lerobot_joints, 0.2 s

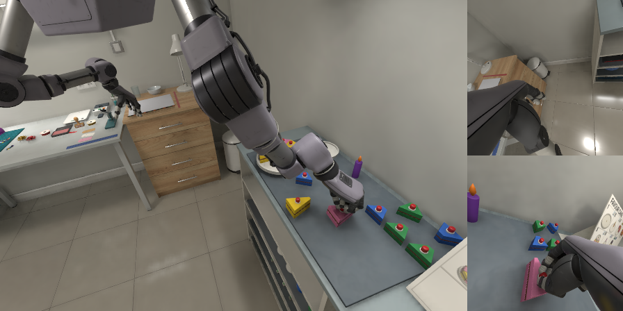R joints -41 35 75 -15 -41 119, 95 -629 68, 0 0 -100, 9 -100 0, 5, tips 15 38 124, 21 58 125, 5 59 125, -11 40 60, -27 38 55. L joints -46 13 135 6 -72 6, 167 305 212, -33 4 -94, -94 5 34, 96, tips 15 12 123, 26 -105 124, 5 -106 125, -16 -106 122, -40 -102 103. Torso joints 718. Base. Camera -419 -599 604, 69 43 -58, 46 -88 -11
{"right_j1.pos": -41.2, "right_j2.pos": 35.2, "right_j3.pos": 74.8, "right_j4.pos": -14.7, "right_j5.pos": -40.8, "right_j6.pos": 119.5, "right_grip.pos": 6, "right_thumb_x.pos": 15.1, "right_thumb_y.pos": 37.9, "right_thumb_z.pos": 124.0, "right_index_x.pos": 21.4, "right_index_y.pos": 58.0, "right_index_z.pos": 124.9, "right_middle_x.pos": 5.0, "right_middle_y.pos": 58.5, "right_middle_z.pos": 125.0, "right_ring_x.pos": -11.4, "right_ring_y.pos": 40.3, "right_ring_z.pos": 60.4, "right_little_x.pos": -27.2, "right_little_y.pos": 38.0, "right_little_z.pos": 55.0, "left_j1.pos": -45.9, "left_j2.pos": 12.6, "left_j3.pos": 135.3, "left_j4.pos": 5.7, "left_j5.pos": -71.6, "left_j6.pos": 5.8, "left_grip.pos": 100, "left_thumb_x.pos": 15.0, "left_thumb_y.pos": 12.0, "left_thumb_z.pos": 123.1, "left_index_x.pos": 25.9, "left_index_y.pos": -105.4, "left_index_z.pos": 124.4, "left_middle_x.pos": 5.0, "left_middle_y.pos": -106.2, "left_middle_z.pos": 125.3, "left_ring_x.pos": -16.1, "left_ring_y.pos": -106.3, "left_ring_z.pos": 121.7, "left_little_x.pos": -39.7, "left_little_y.pos": -102.0, "left_little_z.pos": 103.2, "t1.pos": 717.9, "forward.pos": 0.0, "left.pos": 0.0, "turn_left.pos": 0.0}

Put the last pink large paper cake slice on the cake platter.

{"right_j1.pos": -43.0, "right_j2.pos": 36.5, "right_j3.pos": 77.4, "right_j4.pos": -13.7, "right_j5.pos": -42.0, "right_j6.pos": 120.2, "right_grip.pos": 0, "right_thumb_x.pos": 16.2, "right_thumb_y.pos": 48.2, "right_thumb_z.pos": 120.7, "right_index_x.pos": 21.3, "right_index_y.pos": 53.2, "right_index_z.pos": 123.4, "right_middle_x.pos": 5.0, "right_middle_y.pos": 53.5, "right_middle_z.pos": 122.9, "right_ring_x.pos": -11.4, "right_ring_y.pos": 40.4, "right_ring_z.pos": 58.4, "right_little_x.pos": -27.2, "right_little_y.pos": 38.5, "right_little_z.pos": 53.7, "left_j1.pos": -45.9, "left_j2.pos": 12.5, "left_j3.pos": 135.3, "left_j4.pos": 5.7, "left_j5.pos": -71.6, "left_j6.pos": 5.7, "left_grip.pos": 100, "left_thumb_x.pos": 15.0, "left_thumb_y.pos": 11.9, "left_thumb_z.pos": 123.1, "left_index_x.pos": 25.9, "left_index_y.pos": -105.4, "left_index_z.pos": 124.4, "left_middle_x.pos": 5.0, "left_middle_y.pos": -106.2, "left_middle_z.pos": 125.3, "left_ring_x.pos": -16.1, "left_ring_y.pos": -106.3, "left_ring_z.pos": 121.7, "left_little_x.pos": -39.7, "left_little_y.pos": -102.0, "left_little_z.pos": 103.2, "t1.pos": 717.9, "forward.pos": -0.2, "left.pos": -0.1, "turn_left.pos": 0.0}
